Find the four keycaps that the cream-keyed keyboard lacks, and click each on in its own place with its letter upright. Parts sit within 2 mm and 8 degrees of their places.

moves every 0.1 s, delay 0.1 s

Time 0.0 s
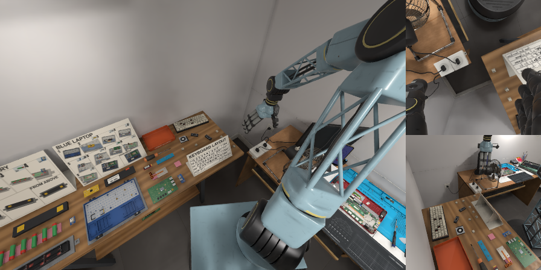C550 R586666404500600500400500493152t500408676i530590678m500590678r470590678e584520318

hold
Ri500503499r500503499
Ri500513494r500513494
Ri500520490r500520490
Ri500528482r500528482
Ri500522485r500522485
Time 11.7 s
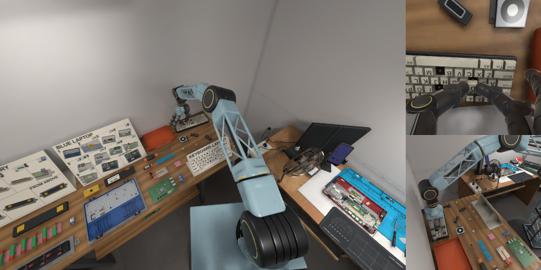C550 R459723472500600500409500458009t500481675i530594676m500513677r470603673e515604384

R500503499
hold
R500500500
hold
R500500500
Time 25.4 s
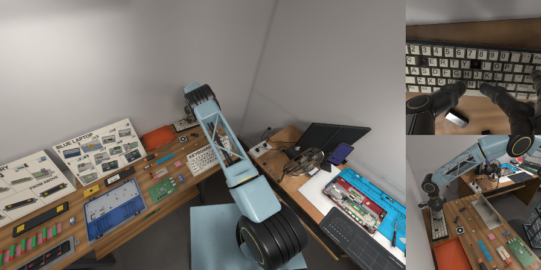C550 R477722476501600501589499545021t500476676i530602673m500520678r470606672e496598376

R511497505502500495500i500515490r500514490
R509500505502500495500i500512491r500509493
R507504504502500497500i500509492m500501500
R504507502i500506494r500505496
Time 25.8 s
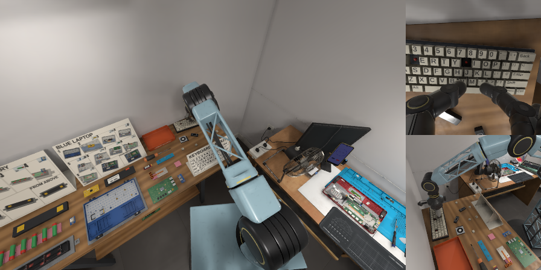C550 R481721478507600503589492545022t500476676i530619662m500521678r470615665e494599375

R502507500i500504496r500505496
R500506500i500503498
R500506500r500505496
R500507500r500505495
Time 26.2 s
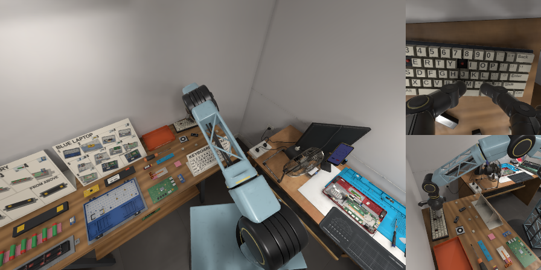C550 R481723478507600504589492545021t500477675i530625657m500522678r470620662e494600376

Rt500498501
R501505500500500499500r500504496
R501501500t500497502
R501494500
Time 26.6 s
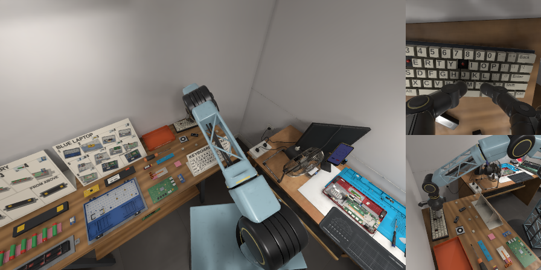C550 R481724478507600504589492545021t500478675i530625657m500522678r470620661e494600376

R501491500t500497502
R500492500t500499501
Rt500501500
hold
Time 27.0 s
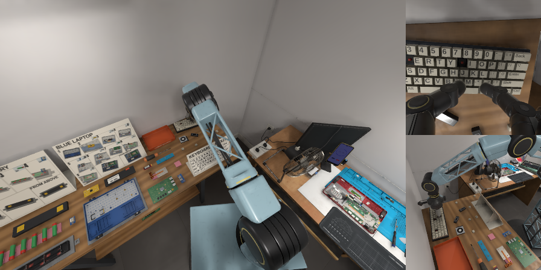C550 R481721478508600504589491545024t500475677i530625657m500522678r470621661e494598375

Rt500501499
R504495498t500498499m500502500
R510488495
R521484490500499501500t500498500m500502500
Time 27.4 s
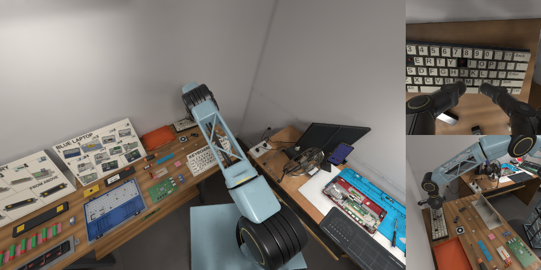C550 R482720477508600504589491545024t500475676i530625657m500522678r470621661e494595374

R535485484499498502500
R547491479498496502500
R553495476498495502500
R556499474498495503500
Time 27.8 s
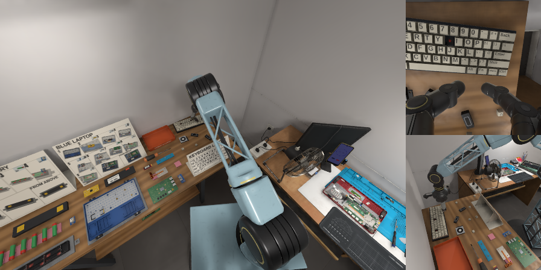C550 R498715471505600503587494549027t500474676i530625657m500524678r470621661e503580373

R556501474498496503500
R553506476498496503500r500505496
R543511480498496502500
R532516485498497501500
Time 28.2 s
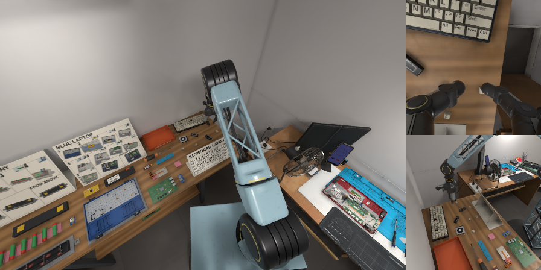C550 R520717460501600502584498554027t500474676i530625657m500524678r470622659e517571373

R520517491r500501499
R511516495
R504511498500500500500
R501506499
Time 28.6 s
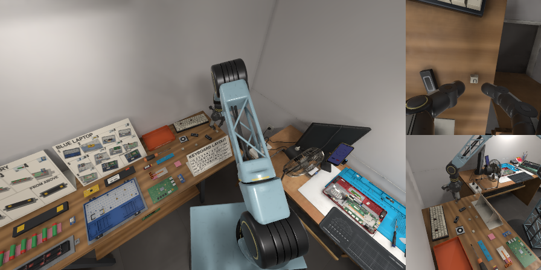C550 R527723457500600500583500556027t500474676i530625657m500524678r470625657e521573375

R500503500
R500501500
hold
hold
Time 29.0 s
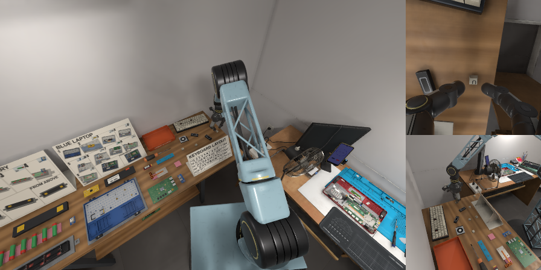C550 R528725457500600500583500556027t500474676i530625657m500524678r470625657e521574375

R500504500
R501509500
R501513500
R501513500
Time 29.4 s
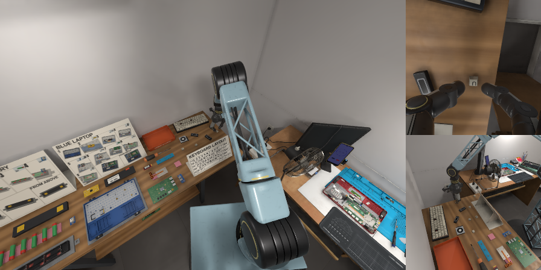C550 R528728457500600500583500556027t500474676i530625657m500524678r470625657e521576376

R500511500
R500509499
R500505499
R500503499
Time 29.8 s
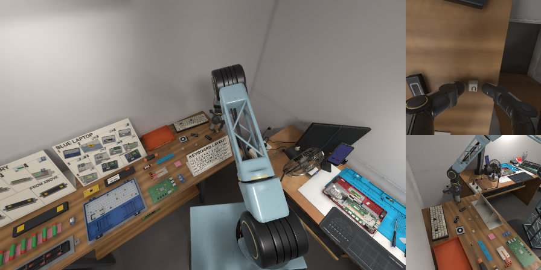C550 R528732457500600500583500556027t500474676i530625657m500524678r470625657e522579378

R500502500
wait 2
R500502500500500500500t500503500m500497500
Rt500505500m500495500
hold
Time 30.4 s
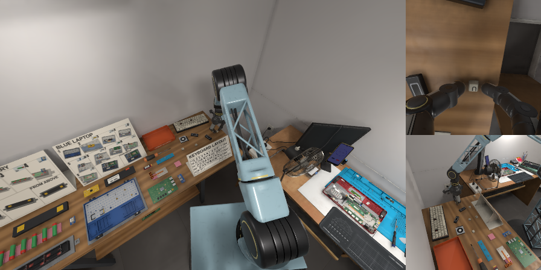C550 R528732457500600500583500556024t500475676i530625657m500522678r470625657e522579378

Rt500505500m500495500
Rt500505500m500495500
Rt500505500m500495500
Rt500505500m500495500
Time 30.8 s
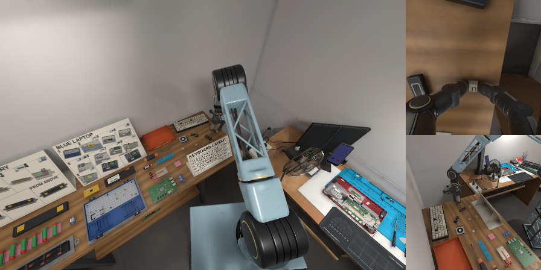C550 R528732457499600500583500556014t500479676i530625657m500516678r470625657e522579378

Rt500505500m500496500
Rt500501499m500498499
Rt500504498i500499501m500494497r500498502
Rt500507497i500495504m500490496r500494505
Rt500509497i500491508m500489496r500493506
Rt500508497r500492506
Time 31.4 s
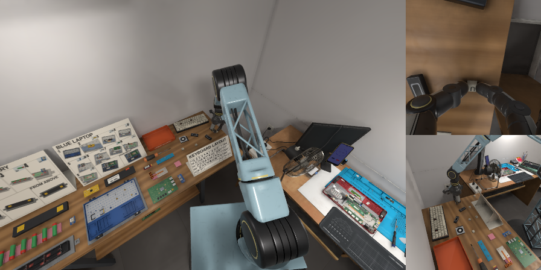C550 R528732457499600500583500556011t500480676i530623658m500514678r470623659e522579378

R499497503500498500500i500492506r500492506
R494487508500494500500i500492506r500492506
R488477513500484500500i500492506m500490496r500492505
R483473515500470499500i500492505r500492505
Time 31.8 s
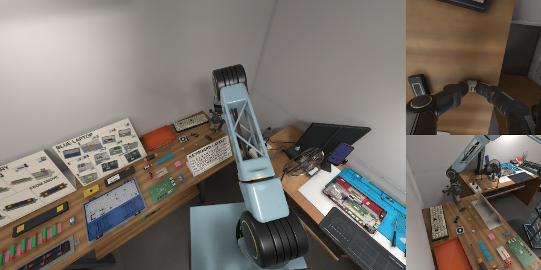C550 R526728458499600500579501561009t500481675i530612667m500513678r470612667e522577377

R479476515500459500500i500496503r500492505
R475480515500453500500r500492505
R473483514500450500500i500498501r500492504
R469486512500449500500i500500499r500495503
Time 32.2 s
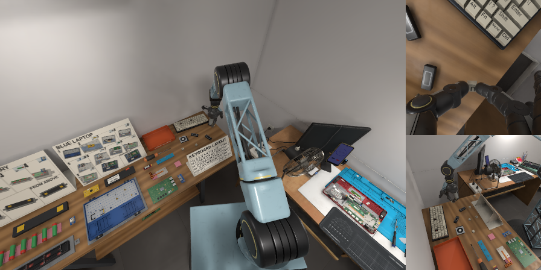C550 R517719465500600500530500595009t500481675i530608671m500513678r470603673e525576377

R468490511500450501500
R467494511500450501500r500496501
R467497510500450500500r500498500
R465500509500450500500
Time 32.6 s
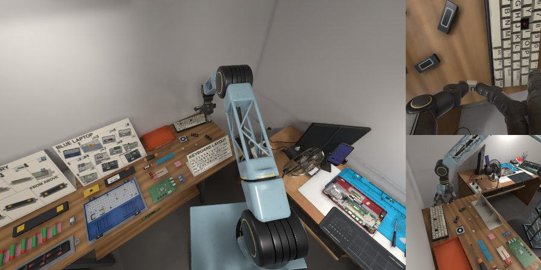C550 R503715470500600500458500591009t500481675i530602674m500513678r470597676e526580379

R465501509500450501500r500498501
R467502510500450501500
R468502512500450501500
R468504512500451500500
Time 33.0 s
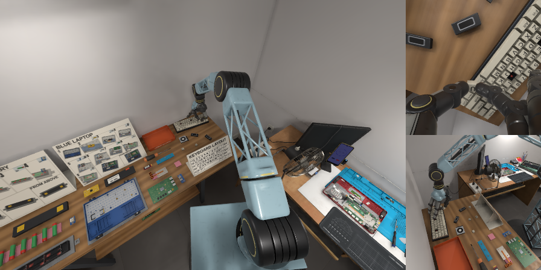C550 R491715473500600500412500548009t500481675i530602674m500513678r470595676e526586381

R470506513501454500500
R474507514501459501500
R479507514500467501500
R483508514500476500500
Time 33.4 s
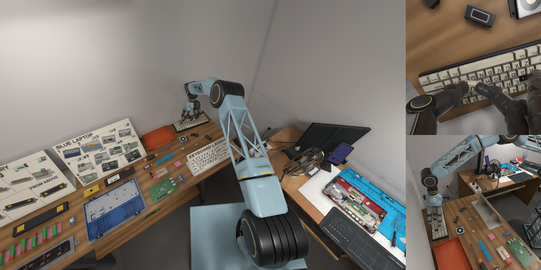C550 R478717479500600500403500477009t500481675i530602674m500513678r470594677e522602385

R486508512501485500500
R490506509501492500500
R496503506
hold
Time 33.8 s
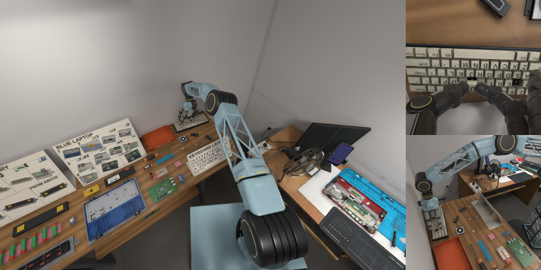C550 R473720484500600500409500458009t500481675i530602674m500513678r470594677e518611385

hold
R500500500
R500500500
R500501499500499500500
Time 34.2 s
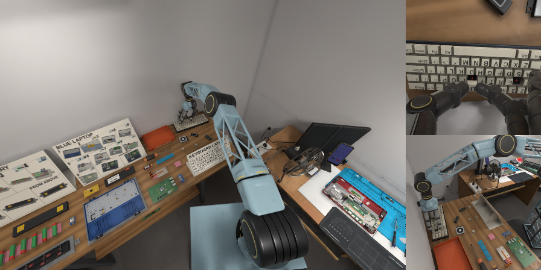C550 R472721484500600500409500458009t500481675i530602674m500513678r470594677e517612385

R501502499
R501504498
R501506498
R501505499500501501500
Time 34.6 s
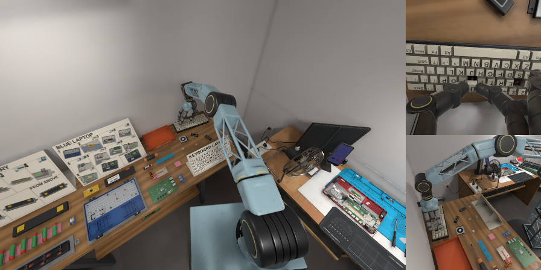C550 R473722484500600500410500457009t500481675i530602674m500513678r470594677e517612385

R501504500
R501503500
hold
hold
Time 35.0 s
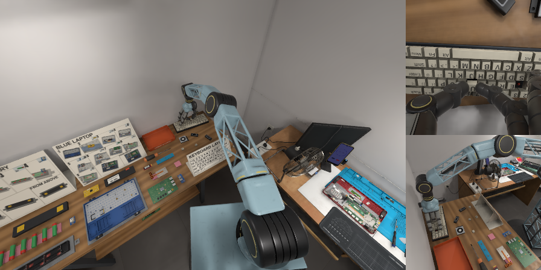C550 R473724483499600500409500458009t500481675i530602674m500513678r470594677e518613386

hold
R500500500
Rt500506498i500506497m500492496
Rt500502500i500502499m500497499
Rt500499500i500499500m500501500
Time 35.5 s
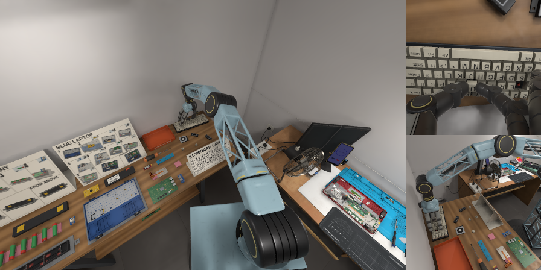C550 R473724484499600500409500458010t500481675i530605673m500513678r470594677e518613386

Ri500497502
Rt500499500m500501500
Rt500499500i500497502m500501500
Rt500497500i500504498m500504500r500506497
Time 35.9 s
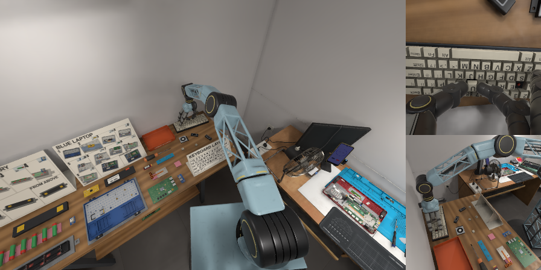C550 R473724484499600500409500458013t500479676i530602674m500515678r470594677e518613386

Rt500496500m500505500
Ri500509494m500505500r500511495
Rt500498500m500504500r500516491
Rt500501500i500512491r500518489
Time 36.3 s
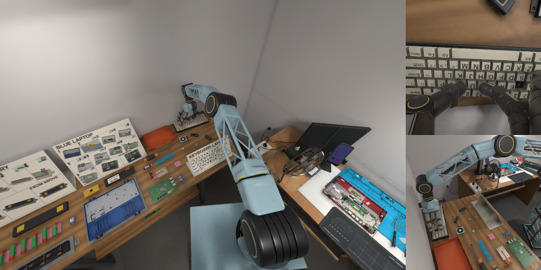C550 R473724484499600500409500458022t500476676i530605672m500520678r470605671e518613386

R499496500t500501500r500514490
R498493499499500501500i500517486r500511491
R494492497499500503500
R491495496498500504500r500507494
